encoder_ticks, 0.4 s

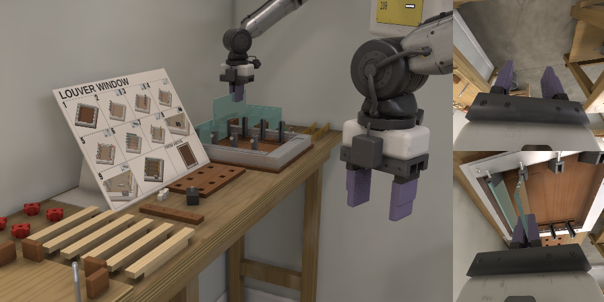R joints -6 92 -29 102 83 -55 -42, 332 -579 160, 0 -1 -100, -83 56 -1, 4. L joints 30 91 -65 137 63 -66 87, 266 400 200, 0 1 -100, -57 82 1, 52. Torso joints 592. Base. Camera 527 1003 453, -10 -95 -28, -99 10 0
1975,3089,1720,3205,2994,1421,1568,4,2394,3086,1303,3603,2767,1294,3034,52,592,0,0,2048

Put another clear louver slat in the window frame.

1979,3068,1725,3196,2978,1408,1565,2,2394,3086,1303,3603,2767,1294,3034,52,592,0,0,2048
